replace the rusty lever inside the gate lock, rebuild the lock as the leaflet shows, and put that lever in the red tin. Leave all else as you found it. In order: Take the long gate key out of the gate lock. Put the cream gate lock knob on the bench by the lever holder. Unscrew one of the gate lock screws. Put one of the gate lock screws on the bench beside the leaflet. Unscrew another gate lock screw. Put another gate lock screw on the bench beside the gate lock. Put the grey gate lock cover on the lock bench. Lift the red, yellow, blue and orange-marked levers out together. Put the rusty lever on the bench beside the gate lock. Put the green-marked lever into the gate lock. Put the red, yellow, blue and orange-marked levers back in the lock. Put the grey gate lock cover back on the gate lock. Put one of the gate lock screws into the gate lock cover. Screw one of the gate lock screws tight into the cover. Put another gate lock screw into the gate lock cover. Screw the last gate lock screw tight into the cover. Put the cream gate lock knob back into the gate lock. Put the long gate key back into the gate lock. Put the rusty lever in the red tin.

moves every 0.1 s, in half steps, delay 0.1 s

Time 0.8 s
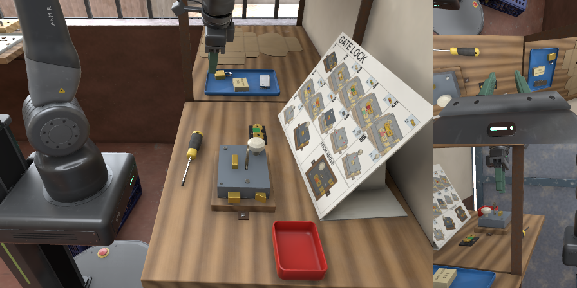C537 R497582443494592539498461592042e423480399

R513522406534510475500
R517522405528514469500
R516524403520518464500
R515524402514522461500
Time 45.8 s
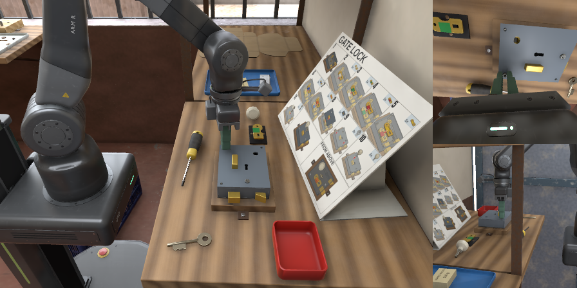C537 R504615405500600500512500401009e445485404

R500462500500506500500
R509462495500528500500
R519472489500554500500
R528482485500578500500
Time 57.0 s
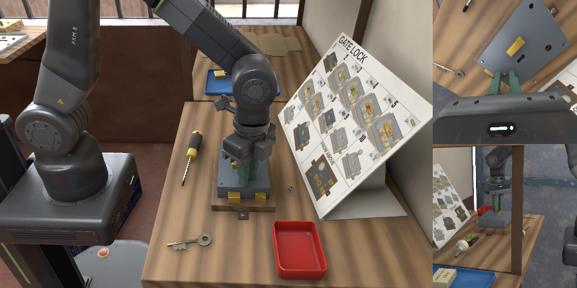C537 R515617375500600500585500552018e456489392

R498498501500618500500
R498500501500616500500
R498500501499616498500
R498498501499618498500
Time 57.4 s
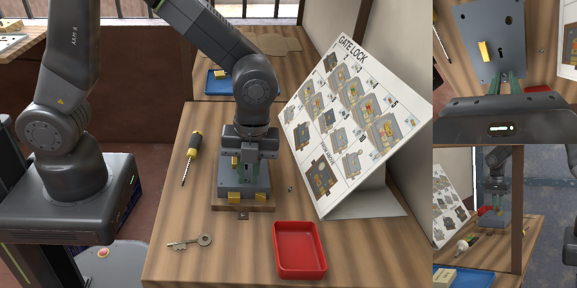C537 R515617375500600500594500466018e456489393

R498498501500618500500
R499498498502616499500
R499500498500610500482
R497500499500572500500
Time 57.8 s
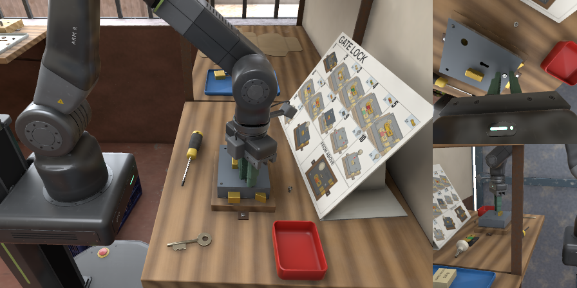C537 R515617375500600500534500406018e456489392

R498498501500530500500
R498498501
hold
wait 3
R498498501499450498500
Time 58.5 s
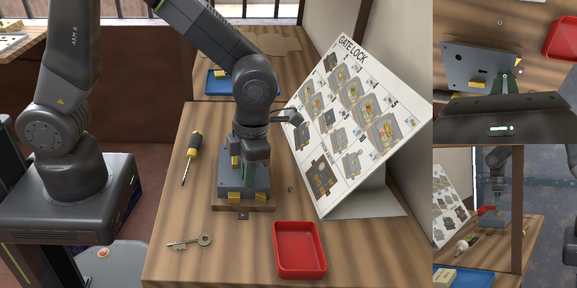C537 R515617375500600500521500402009e456489392

R498498501499400498500
R497498499500384500500
R497498499500384500500
R497498499500384500500
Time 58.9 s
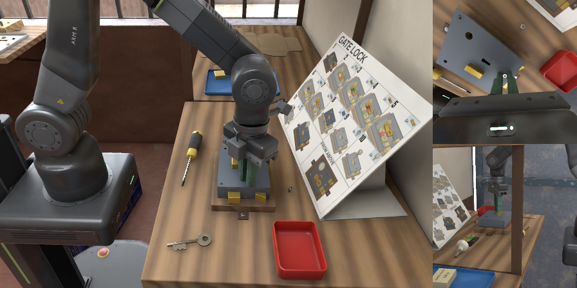C537 R515617375500600500580500439009e456489392

R497498499500382500500
R498498501500382500500
R498498501500384500500
R498498501500382500500
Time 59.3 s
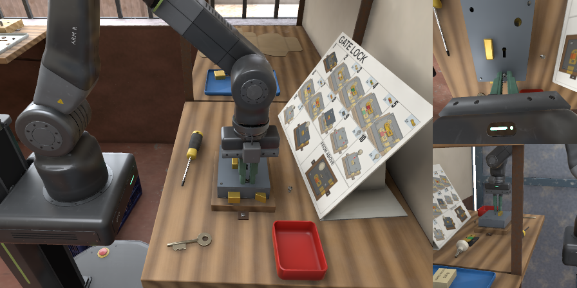C537 R515617375500600500597500524009e456489392

R499498498500382500500
R499498498500384500500
R500498500498382501500
R498498501499382498500
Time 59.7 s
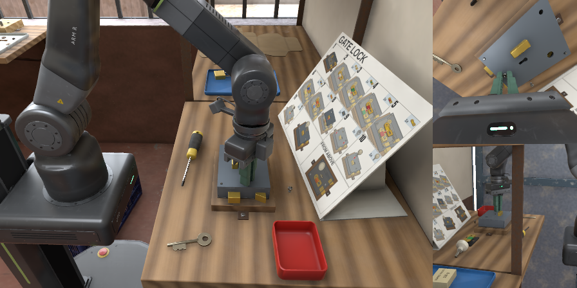C537 R515617375500600500542500591009e456489392

R498498501499382498500
R498498501500384500500
R498498501500384500500
R498498501500382500500
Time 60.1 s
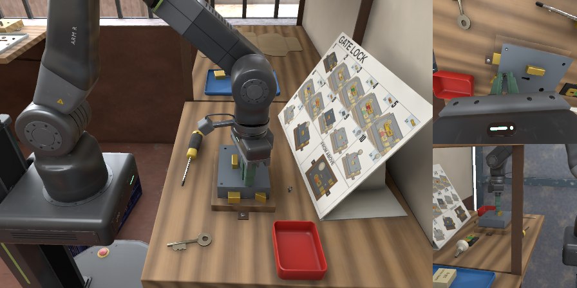C537 R515617375500600500455500589009e456489392

R498498501500382500500
R498498501500382500500
R498498501500382500500
R498498501500384500500
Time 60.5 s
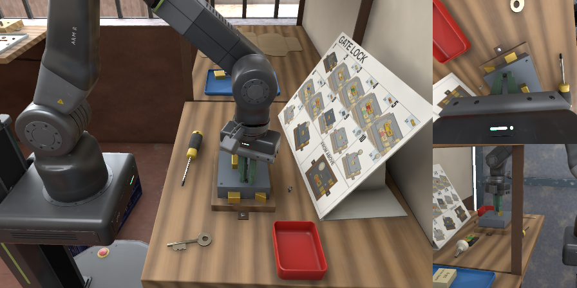C537 R515617375500600500402500520009e456489392

R498498501500384500500
R498498501500382500500
R498498501500382500500
R498498501502382499500
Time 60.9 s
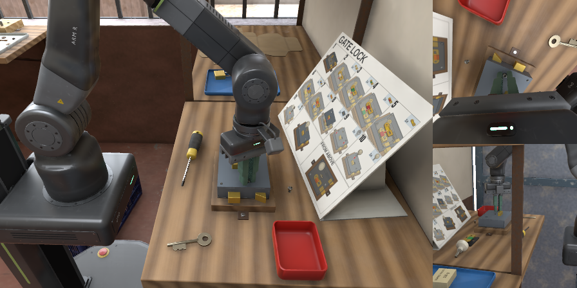C537 R515617375500600500423500436009e456489393

R498498501502390499510
R498498501500430500509
R498498501500470500500
hold
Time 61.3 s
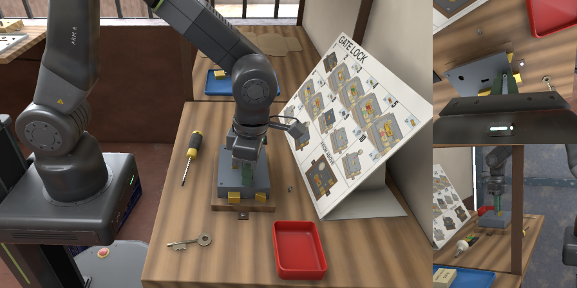C537 R515617375500600500478500403019e456489393

R499498498
hold
hold
hold
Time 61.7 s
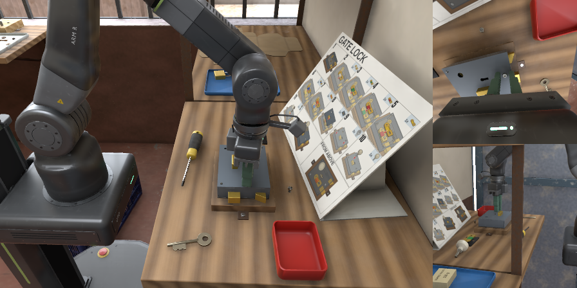C537 R515616375500600500479500402018e456489392

hold
R498500501500548500500
R498500501500598500500
R497498499500616500500
R497498499500618500500
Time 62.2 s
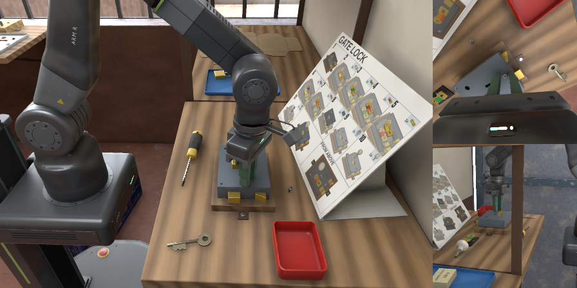C537 R515617375500600500428500430018e456489392

R498498501500618500500
R498500501500616500500
R498500501500616500500
R497498499500616500500
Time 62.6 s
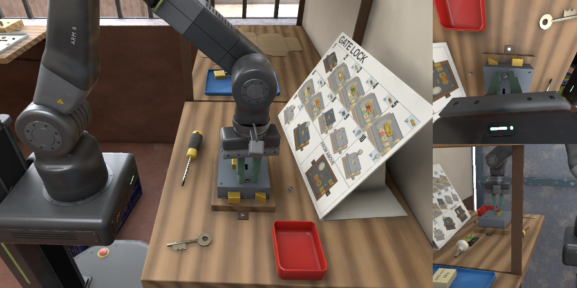C537 R515617375500600500401500512018e456489392

R497498499500616500500
R498498501500618500500
R498500501500618500500
R498500501500616500500
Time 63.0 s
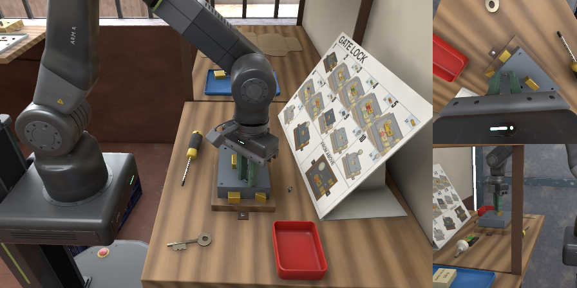C537 R515616375501600500448500585018e455489392

R497500499500616500500
R499498498500618500500
R500498500500618500500
R498498501500616500500
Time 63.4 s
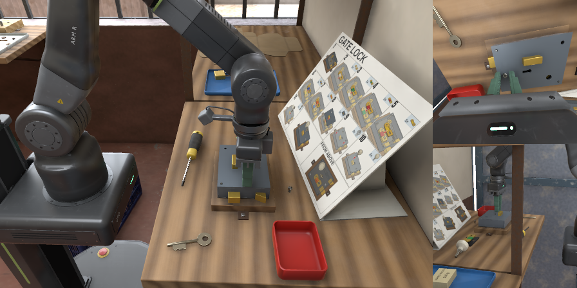C537 R515616375500600500534500594018e455489393

R498500501502616499500
R497500499502616499500
R497498499500616500500
R498498501500618500500
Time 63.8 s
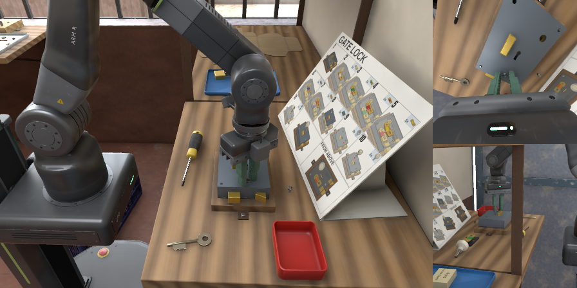C537 R515616375500600500594500533018e455489392

R498498501500618500500
R500500500500610500482
R500500500500570500500
R498498501502528499500
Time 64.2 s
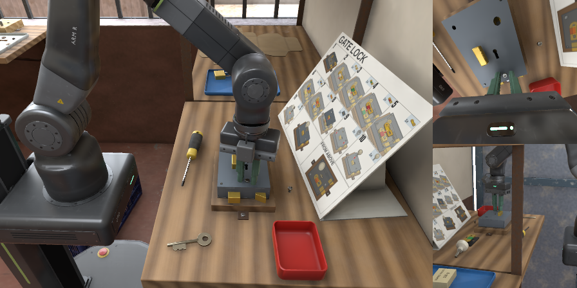C537 R515617375500600500592500460018e456489393

R497498499502508499500
hold
hold
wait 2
R497500499497450499500
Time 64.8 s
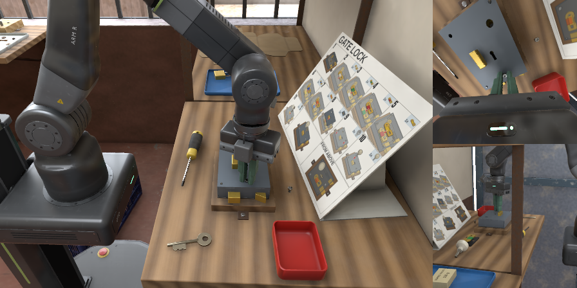C537 R515616375500600501590500457009e455489392

R497500499497400499500
R497500499500384500500
R497500499501384502500
R497500499500384500500
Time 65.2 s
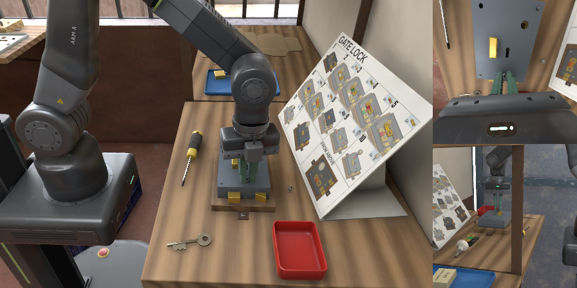C537 R515616375500600500593500536009e455489392

R499500498500384500500
R499500498500384500500
R499500498499382498500
R499500498499382498500
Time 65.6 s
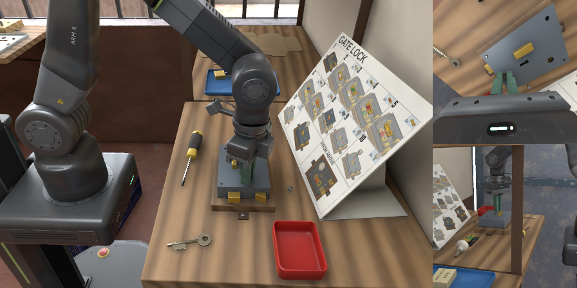C537 R515616375500600501531499595009e455489392

R500500500498382501500
R500500500498384501500
R498500501499384498500
R498500501501382497500
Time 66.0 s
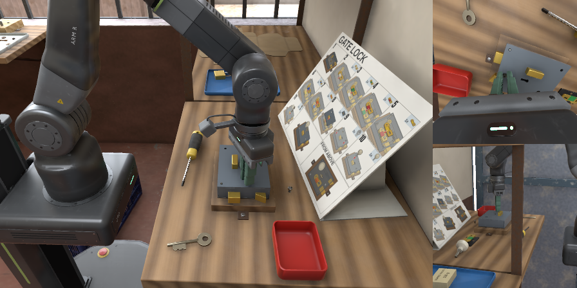C537 R515616375500600500445500584009e455489392

R498500501500382500500
R498500501500384500500
R498500501500384500500
R498500501500382500500
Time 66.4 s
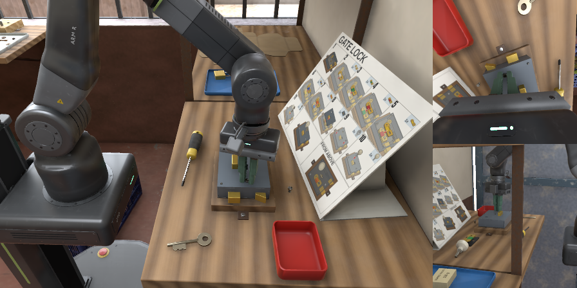C537 R515616375500600500400500509009e455489392

R498500501500382500500
R498500501500384500500
R498500501500384500500
R498500501500382500500
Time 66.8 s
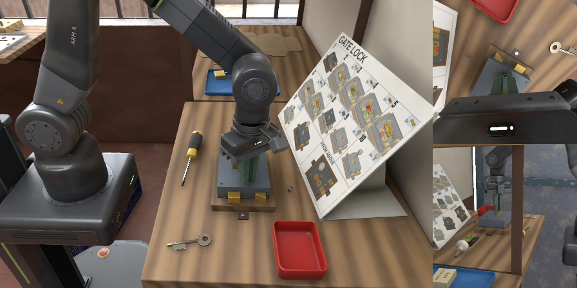C537 R515616375500600500430500428009e455489392

R497500499500390500510
R497500499500428500509
R497500499500470500500
R497500499500492500500
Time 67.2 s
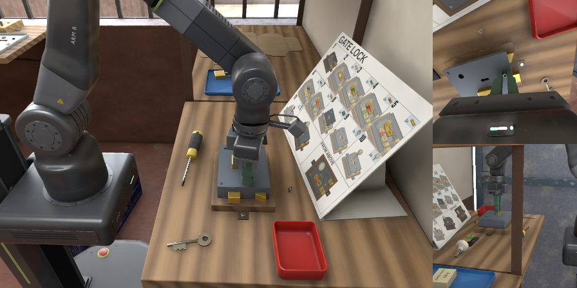C537 R515616375500600500479500402018e455489392

hold
hold
R498498501
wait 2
R500498500500550500500
R500498500500600500500
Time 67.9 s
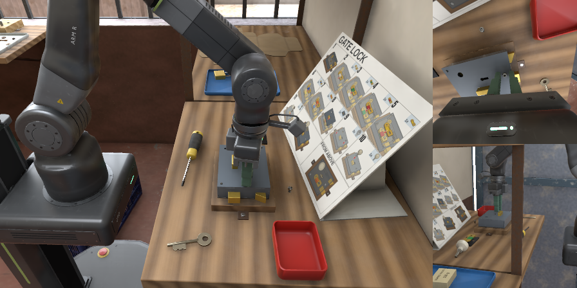C537 R515616375500600500474500403018e455489392

R498500501500616500500
R498500501500616500500
R497500499500616500500
R497498499500618500500
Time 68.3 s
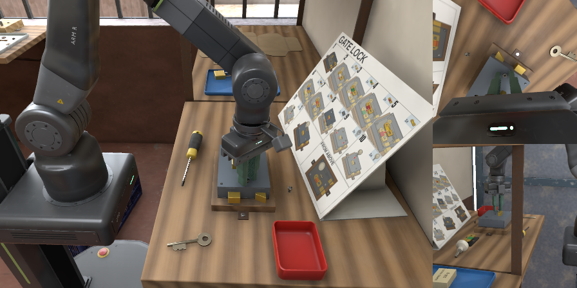C537 R515616375500600500409500458018e456489392

R498498501500618500500
R498498501500616500500
R500500500500616500500
R499500498500618500500
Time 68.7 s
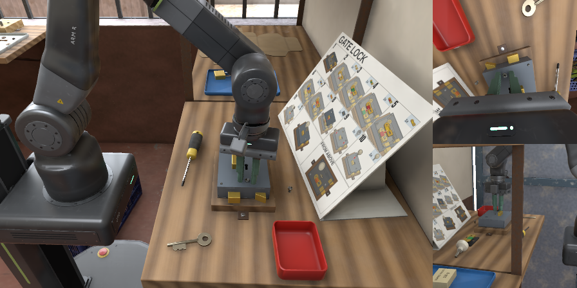C537 R515616375500600500410500545018e455489392

R497498499500618500500
R498498501500616500500
R498500501500616500500
R498500501500618500500
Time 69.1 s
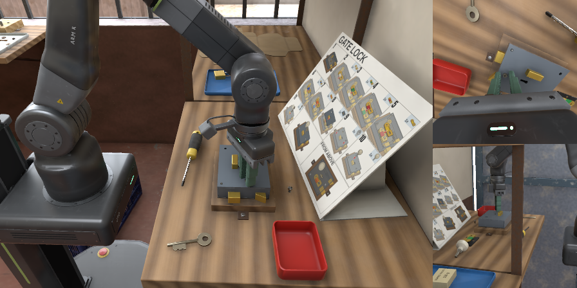C537 R515616375500600500479500598018e455489392

R497498499500618500500
R497498499500616500500
R498500501500616500500
R498500501500618500500
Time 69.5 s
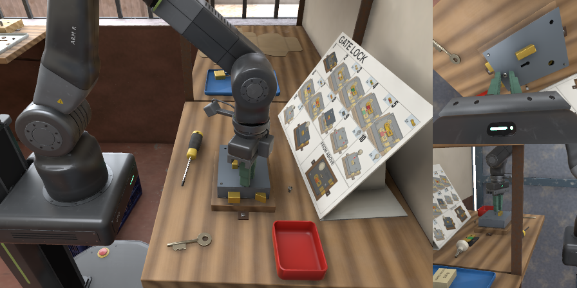C537 R515616375500600500563500578018e455489393

R498498501500618500500
R500498500502618499500
R500498500502616499500
R497500499500616500500
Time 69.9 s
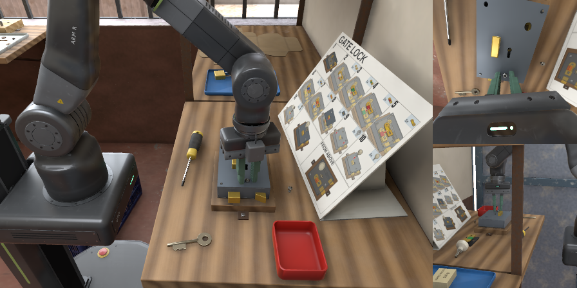C537 R515616375500600500600500498018e455489392

R497500499500618500500
R498498501500618500500
R498498501500616500500
R498498501500608500482
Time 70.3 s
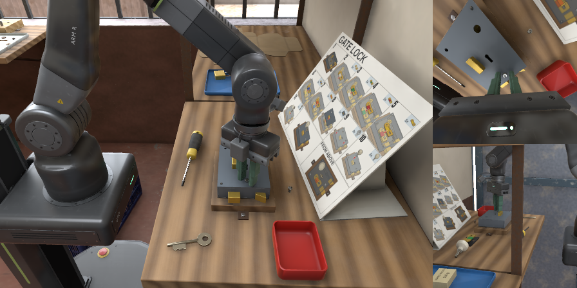C537 R515616375500600500561500421018e455489392

R499500498500572500500
R499500498499530498500
R498498501499508498500
hold
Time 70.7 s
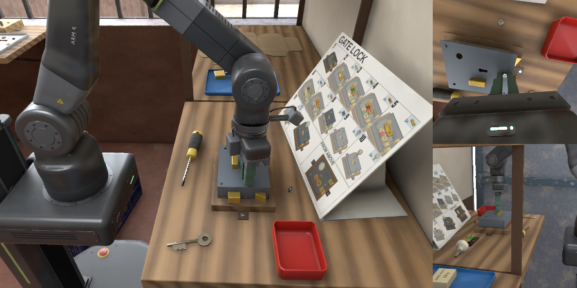C537 R515616375501600500521500402010e455489392

hold
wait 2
R498500501500450500500
R498500501500400500500
R498498501500384500500
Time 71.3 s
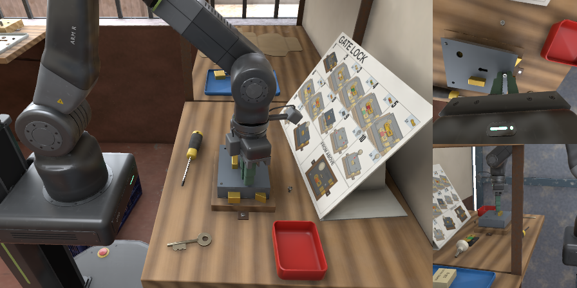C537 R515616375501600500546500411009e455489392

R498498501500384500500
R498498501500384500500
R498498501500382500500
R498498501500382500500
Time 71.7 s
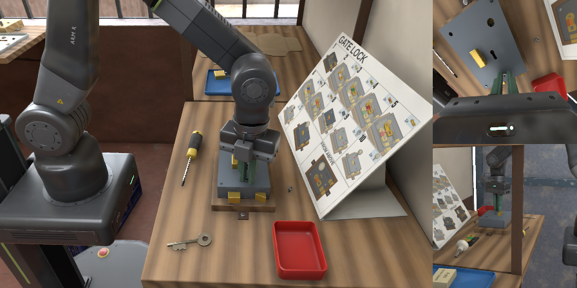C537 R515616375500600500598500480009e455489392

R498498501500384500500
R498498501500384500500
R498500501500382500500
R498500501500382500500
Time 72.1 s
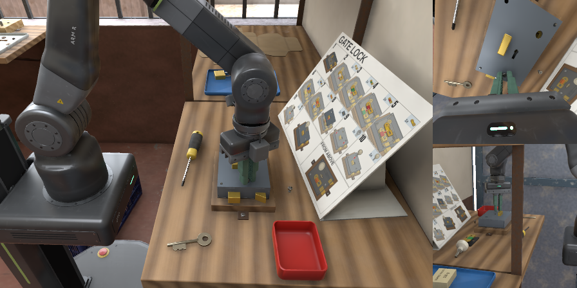C537 R515616375500600500577500564009e455489392

R498498501500382500500
R498498501500382500500
R498498501499382498500
R497500499499384498500
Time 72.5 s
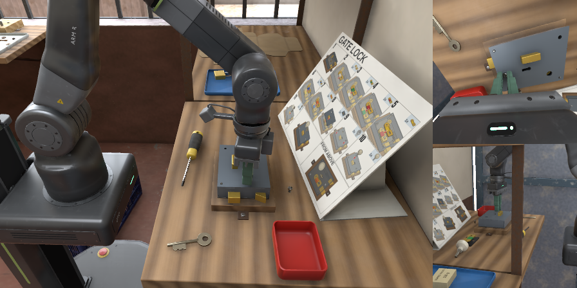C537 R515616375500600500498500600009e455489392

R497500499500384500500
R497500499498382501500
R497500499498382501500
R497500499500382500500
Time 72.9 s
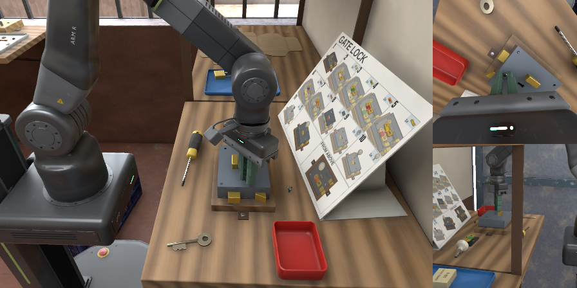C537 R515616375500600500421500561009e455489392

R497500499500382500500
R497500499500384500500
R497500499500384500500
R497500499500382500500
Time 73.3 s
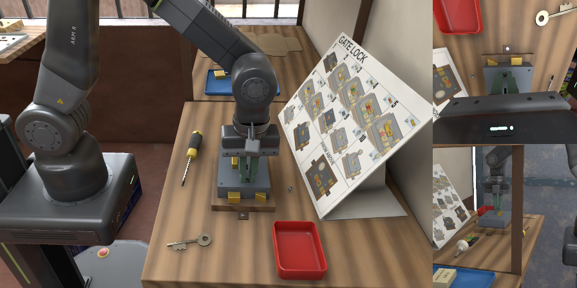C537 R515616375500600500403500476009e455489392

R497500499500382500500
R500500500500382500500
R500500500500390500510
R500500500499428498509
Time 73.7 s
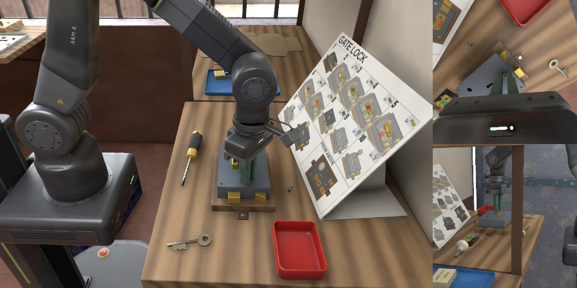C537 R515616375500600500458500409009e455489392

R500500500499470498500
hold
hold
R497498499
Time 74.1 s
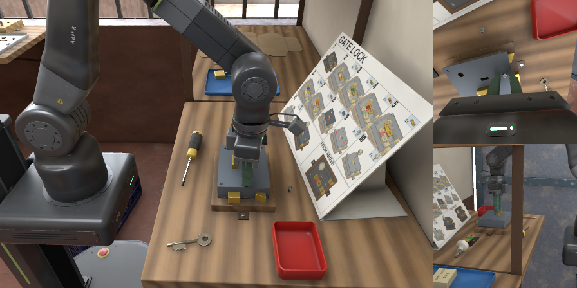C537 R515616375500600500479500402018e455489393

hold
hold
hold
R498500501500548500500
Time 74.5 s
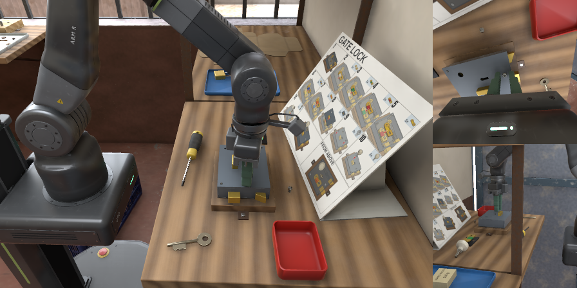C537 R515616375500600500479500402018e455489392

R498500501500598500500
R498498501502616499500
R498498501502618499500
R497500499500618500500
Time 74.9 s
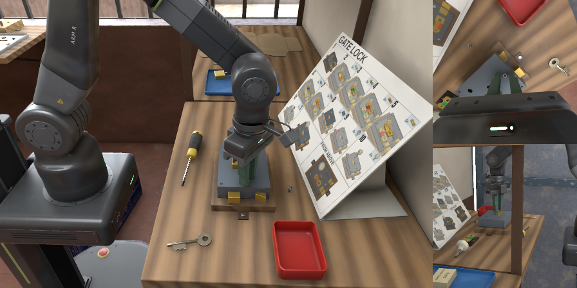C537 R515616375501600500421501439018e455489392

R499500498500616500500
R500498500500616500500
R498498501500616500500
R498500501500616500500
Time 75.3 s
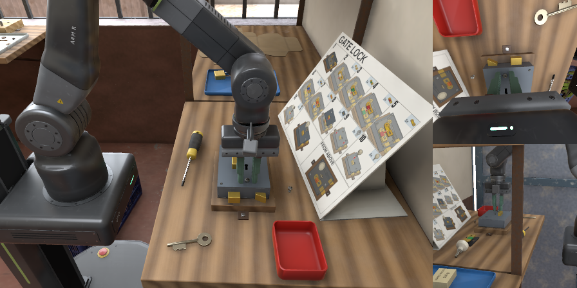C537 R515616375500600500403500523018e455489392

R498500501500618500500
R498498501500618500500
R497498499500616500500
R499498498502616499500
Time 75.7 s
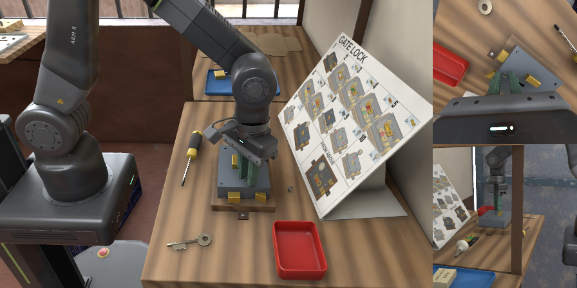C537 R515616375500600500458500591018e455489393

R500500500502618499500
R498500501500618500500
R498500501500616500500
R497498499500616500500
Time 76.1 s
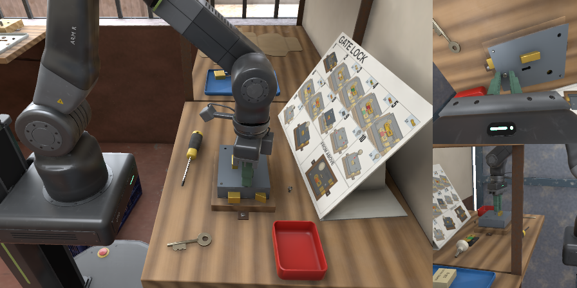C537 R515616375500600500544500590018e455489393

R497498499500616500500
R498498501500616500500
R498500501502618499500
R500500500502618499500
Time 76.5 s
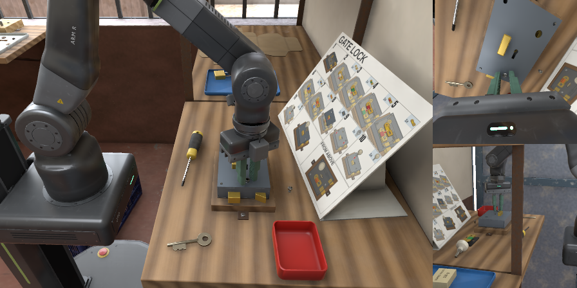C537 R515616375500600500598500522018e455489392

R499498498500610500482
R498498501500570500500
R498498501500528500500
R498500501500508500500
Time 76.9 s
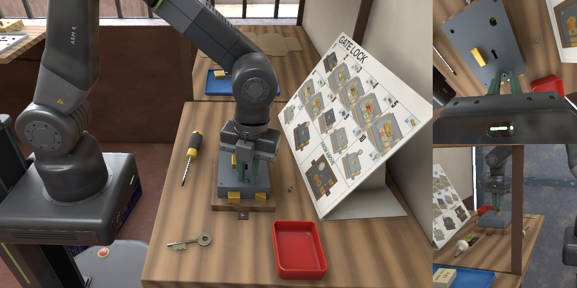C537 R515616375500600500591500458018e455489392

hold
hold
hold
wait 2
R498500501500450500500
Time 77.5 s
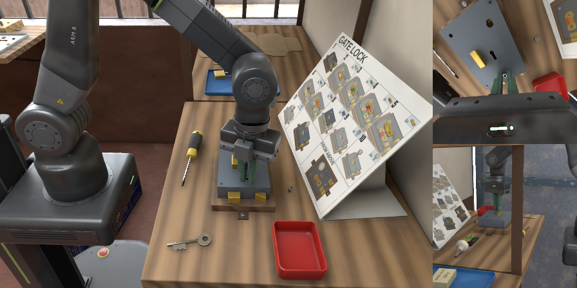C537 R515616375500600500590500457009e455489392

R498500501500402500500
R498500501500386500500
R498500501500384500500
R498500501500382500500
